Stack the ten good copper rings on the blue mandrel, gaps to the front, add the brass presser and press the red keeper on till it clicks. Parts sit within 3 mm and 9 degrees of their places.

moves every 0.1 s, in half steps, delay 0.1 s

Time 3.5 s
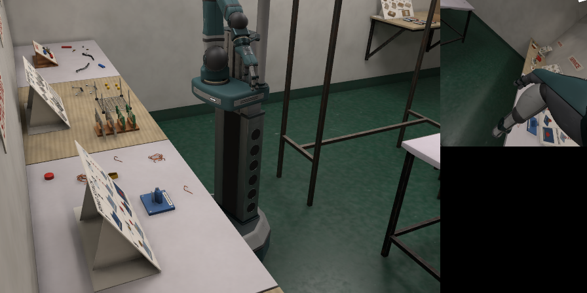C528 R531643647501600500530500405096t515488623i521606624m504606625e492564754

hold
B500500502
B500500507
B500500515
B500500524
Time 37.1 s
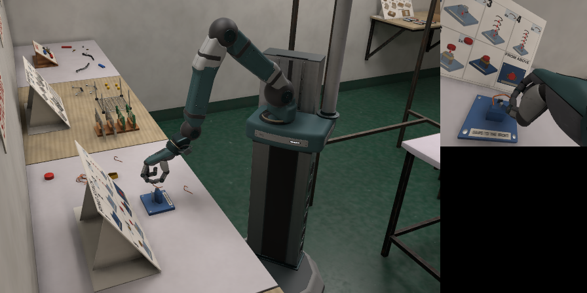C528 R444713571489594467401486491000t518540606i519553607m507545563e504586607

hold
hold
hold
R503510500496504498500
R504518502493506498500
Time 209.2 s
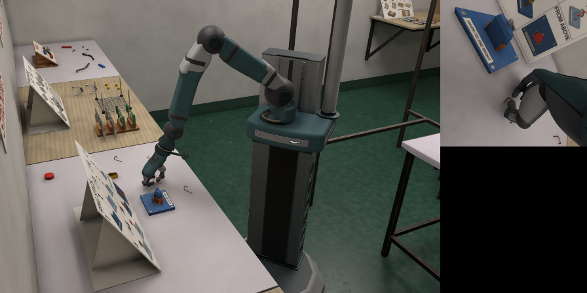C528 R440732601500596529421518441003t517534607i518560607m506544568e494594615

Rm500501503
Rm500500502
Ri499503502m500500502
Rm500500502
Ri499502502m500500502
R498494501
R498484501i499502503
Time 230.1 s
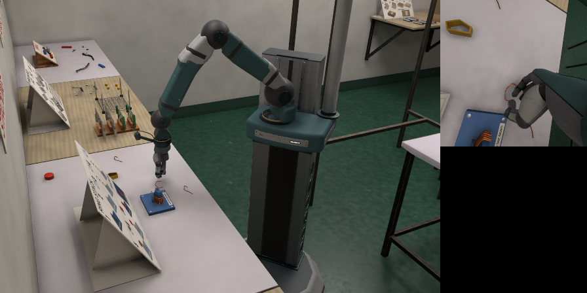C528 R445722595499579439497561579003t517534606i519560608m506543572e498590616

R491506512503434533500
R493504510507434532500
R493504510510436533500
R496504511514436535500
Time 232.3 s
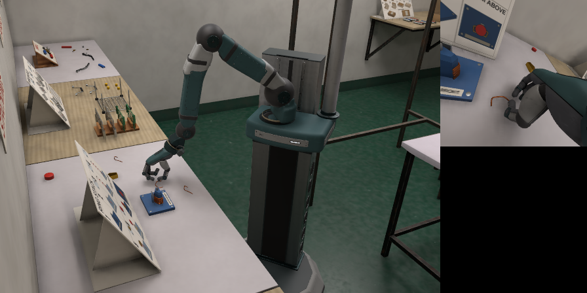C528 R441730602499598481400500504002t517534607i518560608m506543574e493594619

R499514498
R500508500
hold
Rt500504501i500496501
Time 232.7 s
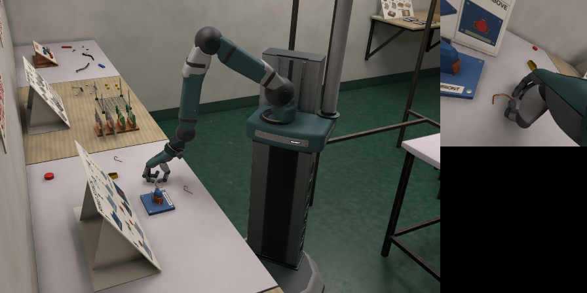C528 R441733602499598481400500504002t517535606i519560607m506543574e491596619

hold
Ri500496501
Ri501495500
Rt500501500
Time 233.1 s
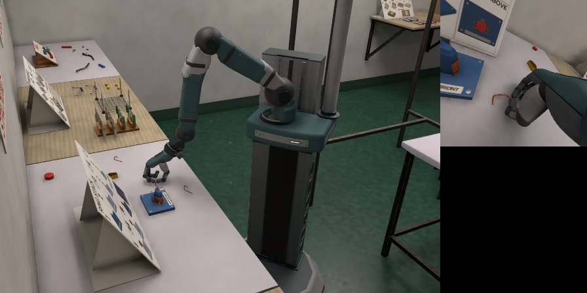C528 R441733602499598481400500504000t518538606i519556608m506543574e491596619

Rt500497500i499500500
Rt500503498i500495498m500500499
Rt501509495i502491495m500500497
Rt502513493i503487493
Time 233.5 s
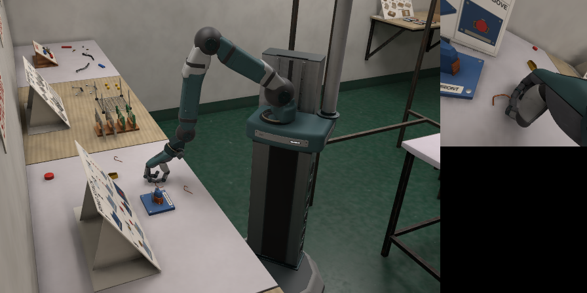C528 R441733602499598481400500504000t518538605i519553607m506543574e491597619

Rm500500497
Ri503488492m500500497
Rt502513492m500500497
Rm500500497
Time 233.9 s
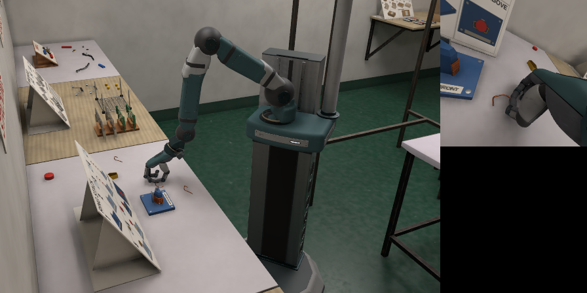C528 R441733602499598481400499504000t518539605i519552607m506543570e491596619

R502502499t501512493i502489493m500500497
R502496499t501511494m500500497
R502486499i502490494m500500497
R502472499t501509495i501492495m500500497
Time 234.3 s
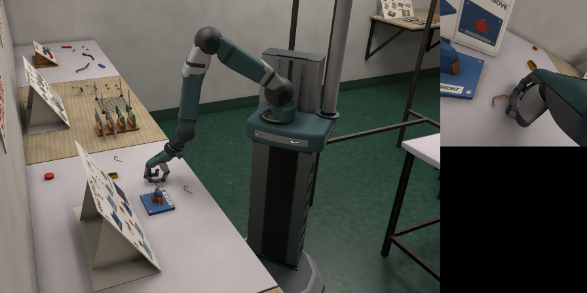C528 R441732602499598481400500504000t518539605i520552607m506543566e491596619

R501458494t500505497i500495497m500501498
R502446486498498501500t500504498i500496498m500501498
R505440464496494505500m500501499
R506442435492492509500
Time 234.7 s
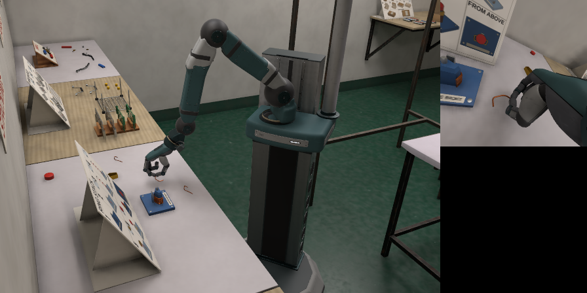C528 R442723600498598480400499503000t518539606i519552608m506544563e497590619

R509446413488490511500
R511452402487488512500
R510464404487488512500i501496497
R509476413487490510500t501506497i501495496
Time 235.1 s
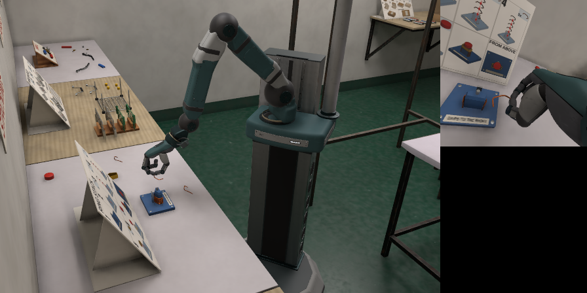C528 R443712583492596473401491496000t518539606i519552608m506545563e505584614

R507496432489492506500t501507496i501494496
R504516459494496505500t501508496i501493495
R503522480t501507497i501494496
R502514493498500501500t501503498i501497498
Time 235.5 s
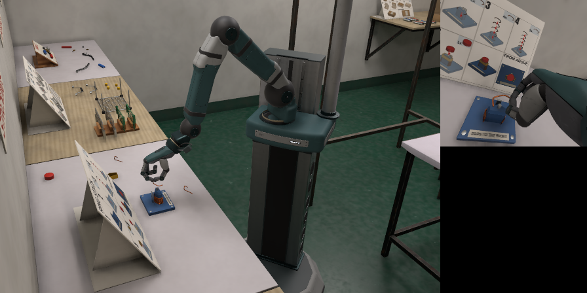C528 R444712572489594467401486492000t518539606i519552607m506545563e505585608

hold
hold
R502500499500500500500
hold
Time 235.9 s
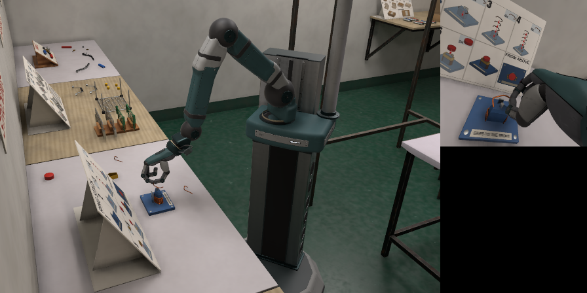C528 R444713571489593466401486492000t518539606i520552607m506545563e504586607

hold
hold
R501510502496508491500
R502518503491514484500
R501520502493512488500
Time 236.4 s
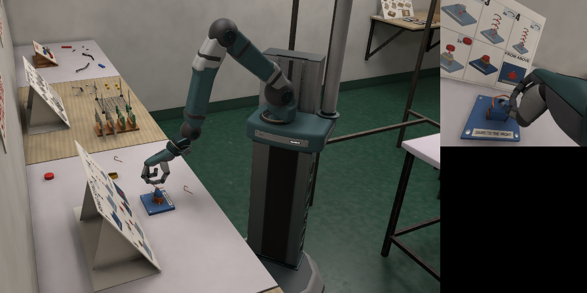C528 R444715571492593464401490495000t518539606i520552607m506545563e504587607

R500518500
R500512500
hold
R501502502
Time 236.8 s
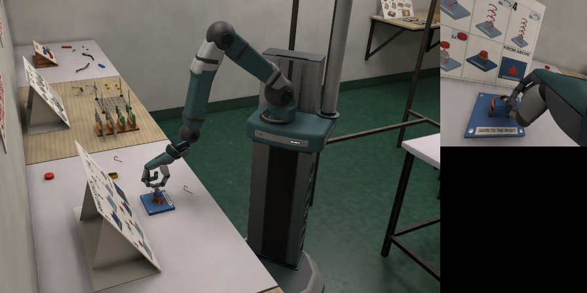C528 R444718571494593463400493499000t518539606i520552607m506545563e502589606

hold
hold
hold
Rt500502499i500498499
Rt500501500i500499500
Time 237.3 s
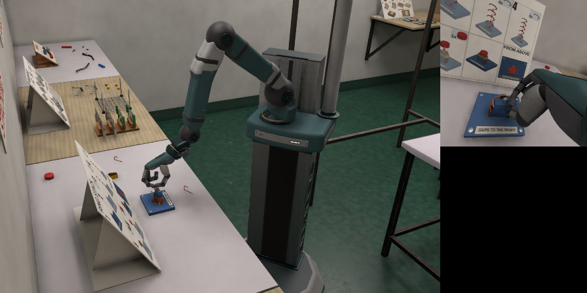C528 R445718571494593463400493499000t518539605i520552607m506545563e502589606

Rt500498500i500502500
Rt500495500i500505500
Rt500488500i499514500m500499503
Rt498482501i498517500m500499506
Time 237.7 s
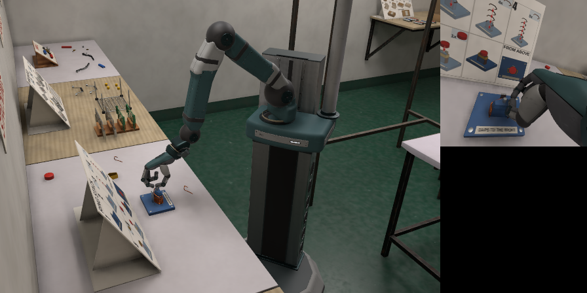C528 R445718571494593463400493499000t518536605i519555607m506545563e502589606

Rt498483501
Rt498486501i498507500m500500506
Rt500498500m500500506
Rt500504500
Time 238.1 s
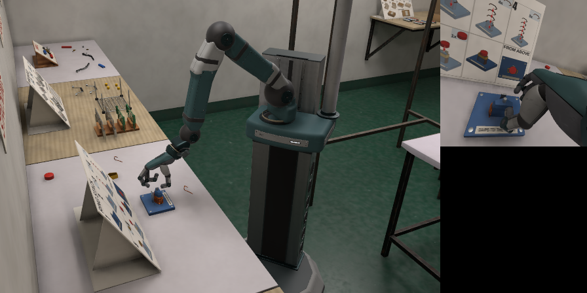C528 R445718571494593463400493499025t516517607i517571607m506543570e502589606

hold
Rm500500501
hold
Rt501501500
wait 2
R500492500
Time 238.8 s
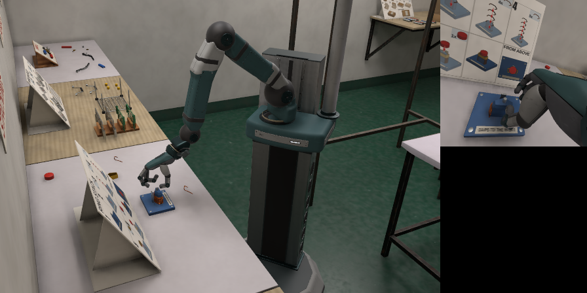C528 R445718571494593463400493499020t517522606i517571607m506543574e502589606

R500484500t501505500i501494500
R500480500t500507500i500497500
R500476500t500506498i501495498m500500499
R496472501500502497500t500507500i500495500m500500501
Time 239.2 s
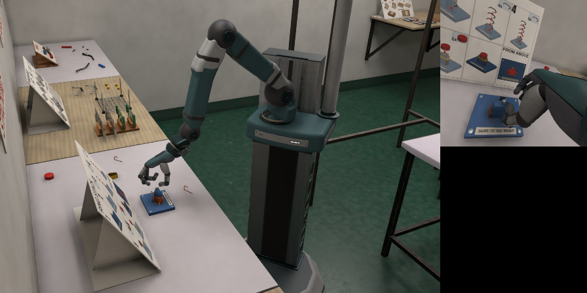C528 R445715571494593463400493499014t518526606i517567608m506543574e504587607

R494468505498506494500t500506501
R479470516498514487500t500501501i500496501m500500501
R464476525496522478500t500499500i500496500
R448486537494532469500t500500499
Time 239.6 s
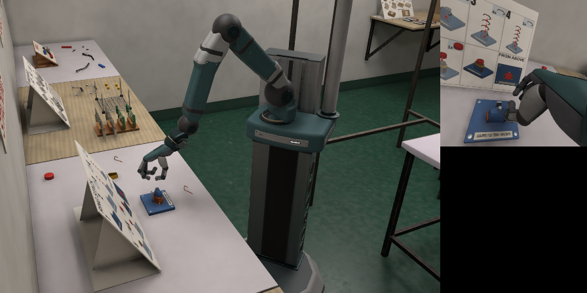C528 R443709572496592462400498504005t517533607i518563608m506543574e507583610

R437492545493538465500i500499500
R429496552494542462500t501505498i501494498m500500498
R424496555494544462500t500501500i500499500m500501500
R422498556495546464500t500502499i500497499m500500499
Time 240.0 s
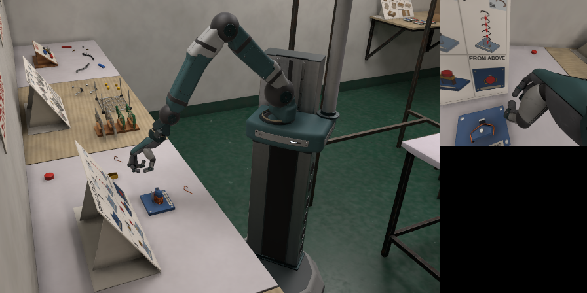C528 R431707580508590457407522529003t517534606i518560607m506543574e504584614

R419500556497546462500t500499501i500502501m500500501
R418504557498546464500
R419506559499544466500
R430510553498540471500
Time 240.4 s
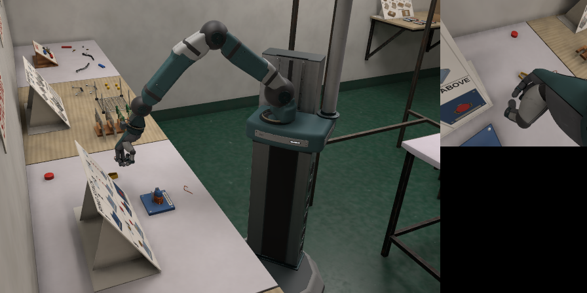C528 R415707591516585450430546555002t518534606i519559607m506543574e495592618

R444516542500532477500
R464524525499520486500
R481526514500510493500
R492518506500504497500
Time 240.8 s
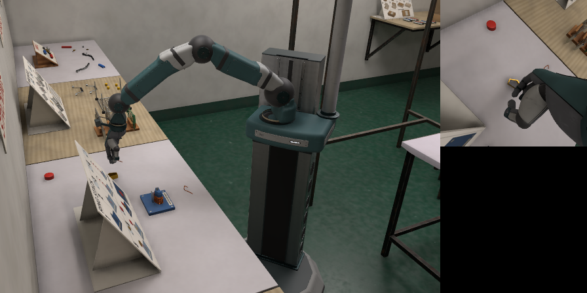C528 R403710599519582446454556569003t518534606i519559608m506543574e485605621

hold
hold
hold
Rt500499502i499502503m500500501
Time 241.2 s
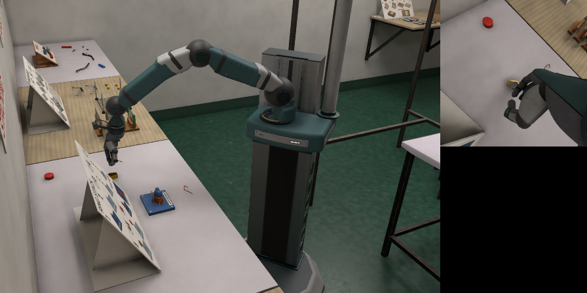C528 R402713600519582445456557569003t518534606i519559608m506543574e483608622

Rt500493508i498511511m499499509
Rt500478517i497528517m498513533
Rt500464516i500538513m497542547
Rt500467509i502533504m498555539
Rt498476500m499544517
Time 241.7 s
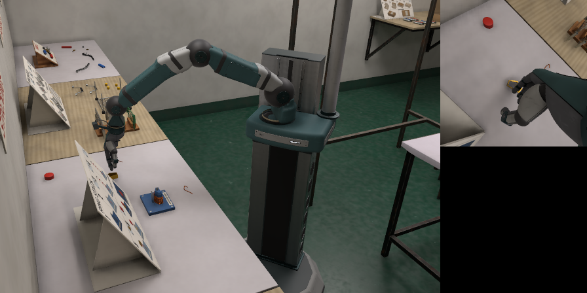C528 R402713600519582445456557569043t518513623i516588626m505555608e484608622

Rt497488498i504507499m501524502
Rt498493498m501513499
hold
Rt500499500
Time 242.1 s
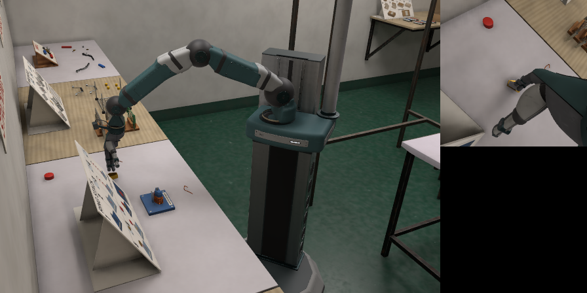C528 R402712600519582445456557569096t515489623i520605624m504602625e484608622

hold
R502508499m500501500
R502522499501498502500
R502532499
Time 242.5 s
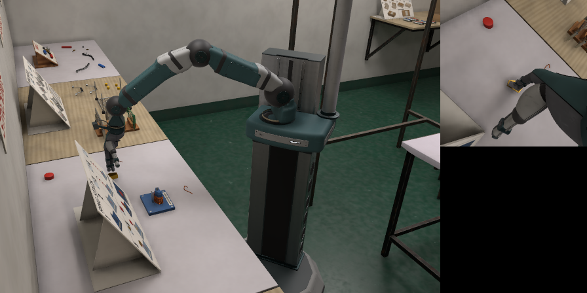C528 R402713600519582445455557569096t515488623i521604625m504606625e483608622

R500530500500498500500
R501520502500494503500
R508512504500482507500
R514512505503468510500
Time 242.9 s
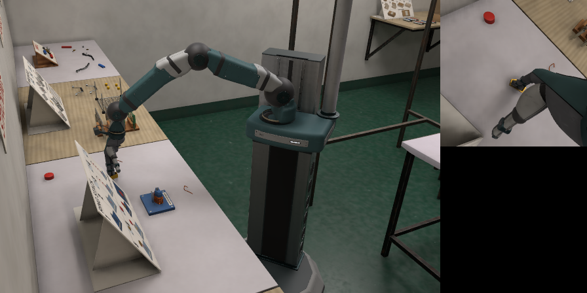C528 R402718600519582446453556568096t515488623i521604625m504604625e482611621

R518512507506456515500m499504500
R522514509509446518500m499506500
R523516510512440519500m499507499
R520516510515436516500m499507499
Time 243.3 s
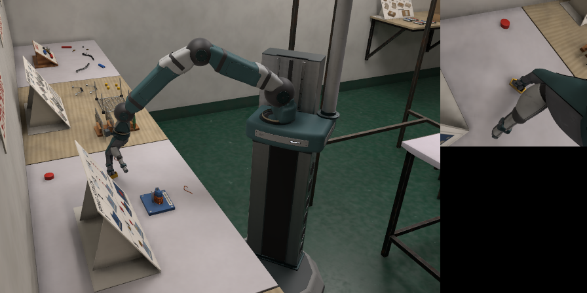C528 R406720603524586456429547553096t515488623i521604625m504603626e484606623

R517516510518434514500
R514514512520436513500m500506499
R511512512520440510500
R508510511519446508500i501501500m500503499
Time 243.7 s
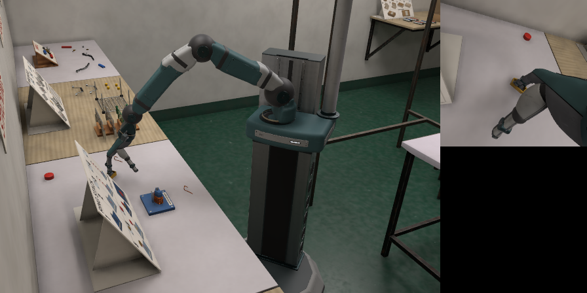C528 R409722607528594480407532520096t515488623i521605624m504608625e486604624

R506506508515456504500m500501499
R504504505511470502500m500500499
Rm500499500
R499500496497506500500m500498500
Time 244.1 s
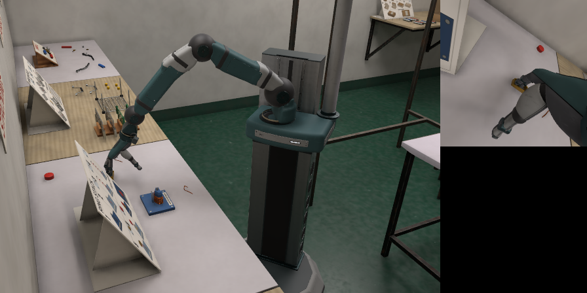C528 R410724610528596499404527493096t515488623i521607624m504610624e486604624

R499498488489532496500m500498501
R498492487485540494500m500498501
R500484493490526497500i500499500m500498501
R500478497497508500500m500497501
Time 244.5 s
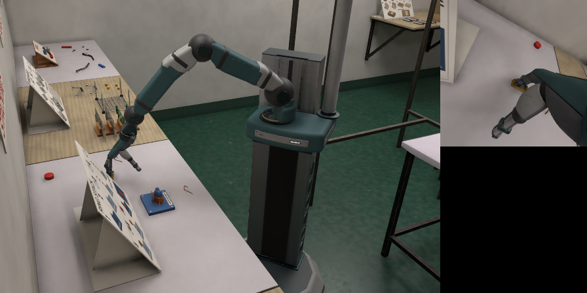C528 R410723608529595489405529507096t515488623i522607624m504608625e486604623

R500476500m500499500
R497480500t500510501i500486501m500489500
R491488502501498504500t500511501i500483501m500488499
R486494501501494512500t500514501i500485501m500489500
